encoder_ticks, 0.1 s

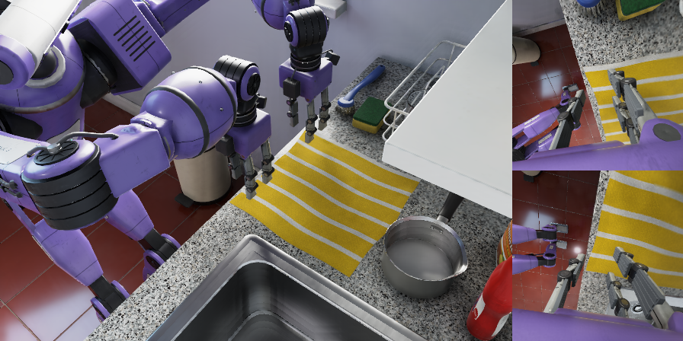R joints 136 29 -84 99 -76 82 8, 451 181 58, 0 0 -100, 100 -1 0, 50. L joints -32 106 65 114 103 -85 -59, 454 392 58, 0 0 -100, 100 -1 0, 50. Torso joints 355. Camera 919 -295 768, -47 51 -72, 78 62 -7
3594,2379,1089,3173,1183,2977,2142,50,1683,3254,2789,3349,3218,1085,1380,50,355

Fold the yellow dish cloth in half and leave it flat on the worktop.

3578,2373,1076,3174,1164,2963,2150,50,1672,3255,2766,3351,3205,1122,1376,50,355
